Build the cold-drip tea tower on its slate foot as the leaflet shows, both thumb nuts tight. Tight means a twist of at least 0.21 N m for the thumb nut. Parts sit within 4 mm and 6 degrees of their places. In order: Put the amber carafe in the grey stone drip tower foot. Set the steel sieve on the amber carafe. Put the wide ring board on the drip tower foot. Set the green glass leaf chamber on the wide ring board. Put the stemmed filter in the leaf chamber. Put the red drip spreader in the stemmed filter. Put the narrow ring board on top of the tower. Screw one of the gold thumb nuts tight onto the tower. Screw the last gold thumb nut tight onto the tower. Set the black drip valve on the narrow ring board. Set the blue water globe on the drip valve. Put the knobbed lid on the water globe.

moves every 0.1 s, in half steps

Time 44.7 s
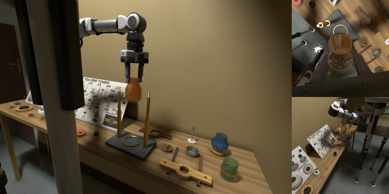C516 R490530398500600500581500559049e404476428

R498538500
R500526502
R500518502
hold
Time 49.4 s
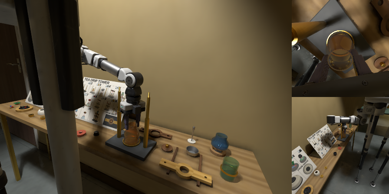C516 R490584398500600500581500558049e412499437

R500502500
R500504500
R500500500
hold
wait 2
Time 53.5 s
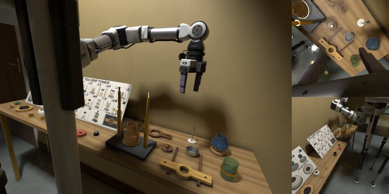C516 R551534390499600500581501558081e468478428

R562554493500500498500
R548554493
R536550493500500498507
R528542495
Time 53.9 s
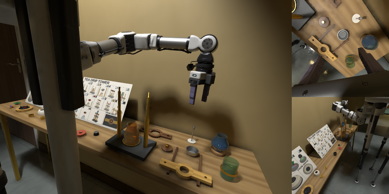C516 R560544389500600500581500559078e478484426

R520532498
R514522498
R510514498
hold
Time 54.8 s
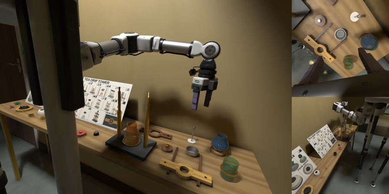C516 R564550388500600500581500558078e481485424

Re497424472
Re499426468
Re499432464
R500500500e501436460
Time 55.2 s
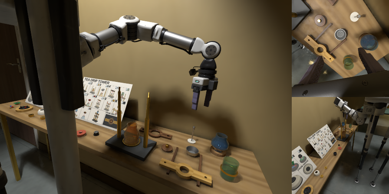C516 R564550388500600500581500558078e481470418

Re503444460
hold
Re502484488
hold
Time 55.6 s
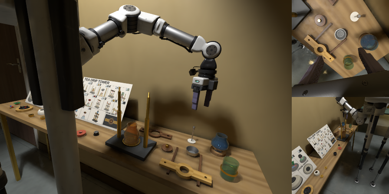C516 R564549388500600500581500559078e481462413

hold
hold
R500506500e500510506
R500516500e502520512
R500528500e504534520
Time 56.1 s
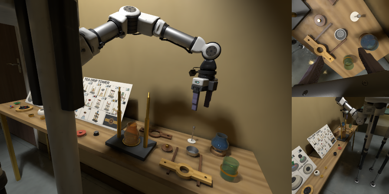C516 R564551388500600500581500558078e481464413

R500540500e506544526
R500556502e509562532
R498568502e509576534
R498578500e509588534
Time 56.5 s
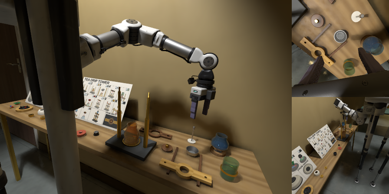C516 R563562389500600500581500559078e483476419

R500582500e510578524
R502584500
R502582500
R500578500
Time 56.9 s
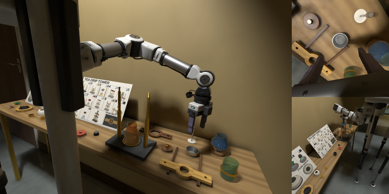C516 R564576389500600500581500559078e486489423

R498572500
R498562500
R500552500
R502542502
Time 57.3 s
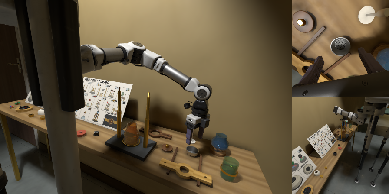C516 R563592389500600500581500558078e488497423

R500534500
R500522500
R500514500
R500508500
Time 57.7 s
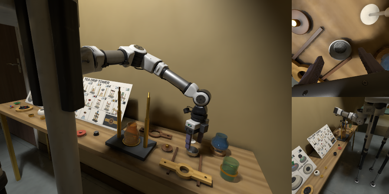C516 R564597389500600500581500558078e489500422

hold
hold
hold
R500504500
R500510500
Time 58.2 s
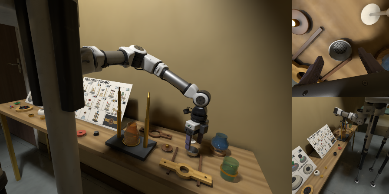C516 R563598389500600500581500558078e489500422

R500516500
R500522500500500500503
R500526502
R500528502
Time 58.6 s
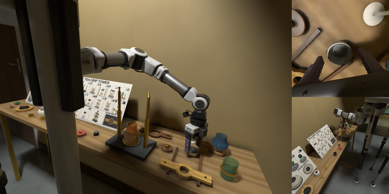C516 R564603389500600500581500559078e490503422

R498526500
R498520500500500500497
R500514500
R500510500
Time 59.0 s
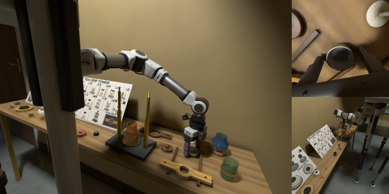C516 R563607389500600500581500559076e490505422

hold
hold
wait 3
R502500500500500500468
hold
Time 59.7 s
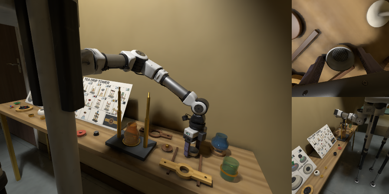C516 R563607389500600500581500559076e490506422

hold
hold
hold
hold
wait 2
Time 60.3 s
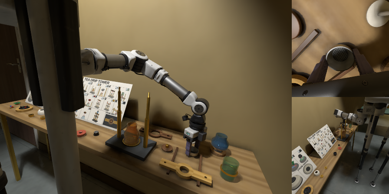C516 R563607389500600500581500559055e490506422

R498492500
R498482500
R500466500
R500452498
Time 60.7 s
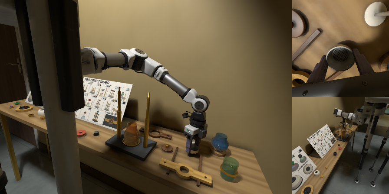C516 R563602389500600500581500559055e490504422

R500434500
R500420502
R500408502
R496402500
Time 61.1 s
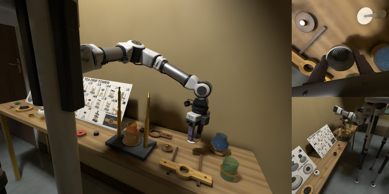C516 R563585389500600500581500559055e487495423

R492400502
R486402504
R482402504
R478402502e466458507
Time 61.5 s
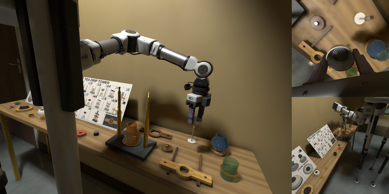C516 R560565390500600500581500558055e481483424

R476402502e464476513
R474404502e464496519
R474404504e468494515
R472404507e470498515
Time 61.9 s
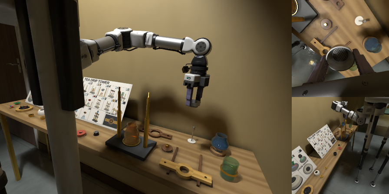C516 R555544390500600500581500559055e473480427

R464408507
R452416507
R436432509e444488517
R420448509e436514527
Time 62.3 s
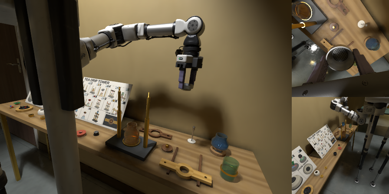C516 R544528392501600500581499558055e464476429

R408472514
R402486514
R398496512
R398498512
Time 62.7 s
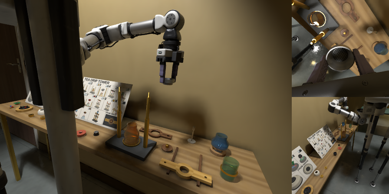C516 R523525394501600500581499558055e446478434

R400502514
R400502514
R398502514e392506494
R400506512
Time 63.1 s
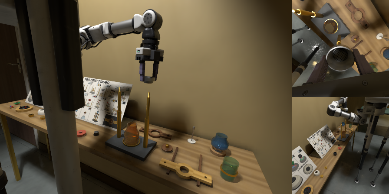C516 R503525397500600500581499559055e424480435

R410526512
R424550509
R452576505
R480592500
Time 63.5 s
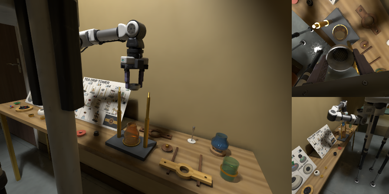C516 R490537398500600500581500559055e407487433

R496598500
R502598500
R500592500
R500584498
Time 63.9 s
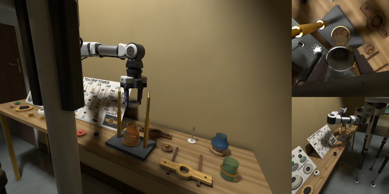C516 R489557398500600500581500559055e407496435

R500574500
R500564500
R500552500
R500540500
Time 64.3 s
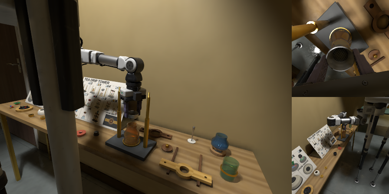C516 R489569398500600500581500559055e407503436

R500528500
R500518500
R500508500
hold
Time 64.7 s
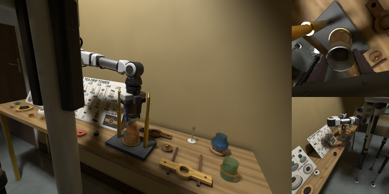C516 R490573398500600500581500559055e408505436

hold
R500500500
R500504500
R500508500
R500510502
R500510502
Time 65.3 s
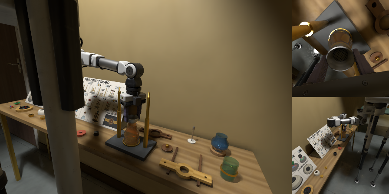C516 R490574398500600500581500558055e408505436

R498510500
R500508500
R500508500
R500508500
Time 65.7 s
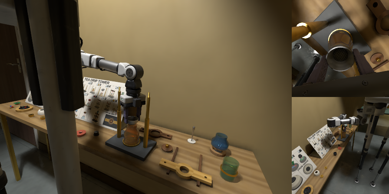C516 R489576398500600500581500559055e408506436

R500508500
hold
R500504500
hold
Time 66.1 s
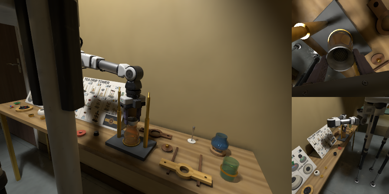C516 R489577398500600500581500559055e408507436

R500504500
hold
R500504500
hold
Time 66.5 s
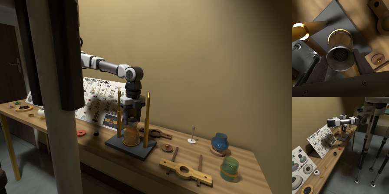C516 R489578398500600500581500559055e408507436

R500504500
hold
R500504500
hold
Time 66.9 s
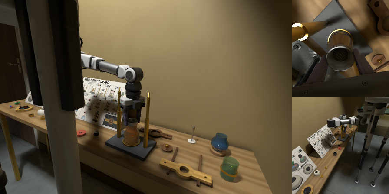C516 R489579398500600500581500559055e408507436

R500504500
R500504500
R500504500
R500504500
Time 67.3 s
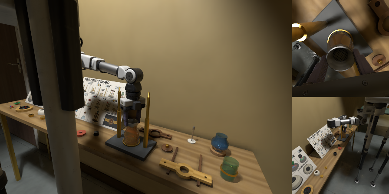C516 R489579398500600500581500559055e408508436

hold
R500504500
R500500500
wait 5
R500500500500500500517
hold
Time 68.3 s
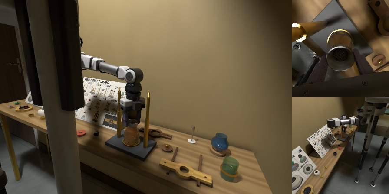C516 R489580398500600500581500559055e408508436

hold
hold
hold
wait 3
R500492500
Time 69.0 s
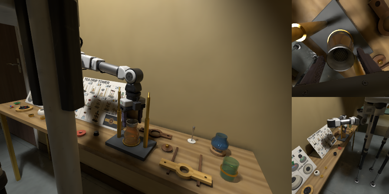C516 R489580398500600500581500559072e408508436

R500484500
R498470498
R500456498
R500440500
